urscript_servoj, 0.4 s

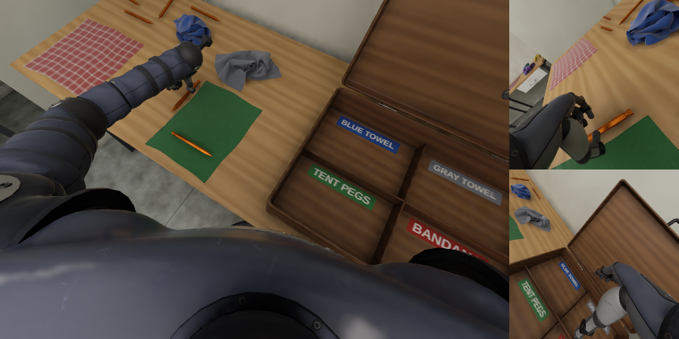R joints 63 109 -30 144 98 -75 44, 326 -332 397, 0 0 -100, 100 0 0, 96, tips 15 -12 123, 21 106 124, 4 106 125, -13 107 122, -28 104 102. L joints 49 36 -61 72 22 -88 102, 610 362 30, 0 0 -100, -35 -94 0, 13, tips 18 -27 107, 18 -67 108, 7 -43 74, -10 -40 66, -21 -39 60. Torso joints 755. Base. Head 10 69. Camera 105 10 640, 36 6 -93, 17 -98 0
servoj([1.0941, 1.9075, -0.5155, 2.5090, 1.7186, -1.3025, 0.7611]) # right
rq_move(0) # right
set_thumb([0.015, -0.012, 0.123]) # right
set_index([0.021, 0.106, 0.124]) # right
set_middle([0.004, 0.106, 0.125]) # right
set_ring([-0.013, 0.107, 0.122]) # right
set_little([-0.028, 0.104, 0.102]) # right
servoj([0.8521, 0.6317, -1.0688, 1.2535, 0.3913, -1.5441, 1.7845]) # left
rq_move(219) # left
set_thumb([0.018, -0.027, 0.107]) # left
set_index([0.018, -0.067, 0.108]) # left
set_middle([0.007, -0.043, 0.074]) # left
set_ring([-0.010, -0.040, 0.066]) # left
set_little([-0.021, -0.039, 0.060]) # left
set_torso([0.755])
set_base([0.000, 0.000, 0.0000])
set_head([0.1737, 1.1987])

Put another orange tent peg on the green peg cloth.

servoj([1.0942, 1.9074, -0.5140, 2.5096, 1.7195, -1.3035, 0.7619]) # right
servoj([0.8415, 0.6307, -1.0704, 1.2476, 0.3846, -1.5307, 1.7891]) # left
rq_move(220) # left
set_thumb([0.018, -0.027, 0.106]) # left
